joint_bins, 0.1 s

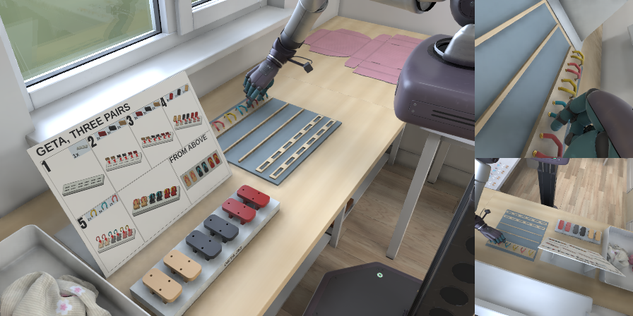R joints 19 94 -29 49 -94 -70 15, 622 -190 35, 34 0 -94, 10 99 3, 28, tips 15 17 124, 15 77 125, 6 44 74, -10 40 66, -21 39 59. Torso joints 864. Base. Camera 58 839 703, 41 -67 -61, -85 -52 0

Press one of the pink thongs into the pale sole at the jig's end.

128 128 128 128 128 128 128 73 128 130 128 128 126 128 128 128 128 128 128 128 128 128 128 128 128 128 128
